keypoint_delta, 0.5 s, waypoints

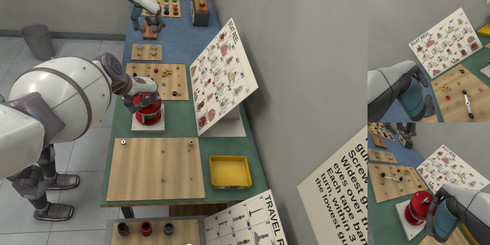R -92 622 552, 1 100 0, 79 -1 61, 1, tips 24 42 132, 27 72 133, 9 54 89. L -102 539 902, 0 100 0, -100 0 -7, 13, tips 24 -35 134, 26 -81 135, 9 -54 93. Base. Camera 728, 6 78 62, 100 -8 0

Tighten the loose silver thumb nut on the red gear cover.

R499500499498500513498501485t502515493i502488495m500500492 L500500500496500500504501501t500501500i500499500m500500499 B500500500
